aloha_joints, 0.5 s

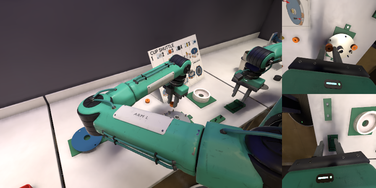R joints 84 56 -90 142 -97 90 -14, 360 -203 980, 0 0 -100, 98 17 0, 36. L joints 75 33 -82 114 79 -95 -1, 496 91 953, 0 0 -100, -98 -17 0, 25. Torso joints 663. Base. Camera 78 487 1471, 68 -36 -64, -47 -88 0
[1.312, 0.572, -1.432, 1.982, 1.371, -1.656, -0.011, 0.23, 1.458, 0.973, -1.573, 2.473, -1.689, 1.563, -0.244, 0.33, 0.663, 0.000, 0.000, 0.000]

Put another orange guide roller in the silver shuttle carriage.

[1.270, 0.539, -1.462, 1.961, 1.315, -1.624, 0.004, 0.18, 1.458, 0.974, -1.573, 2.474, -1.689, 1.563, -0.244, 0.33, 0.663, 0.000, 0.000, 0.000]
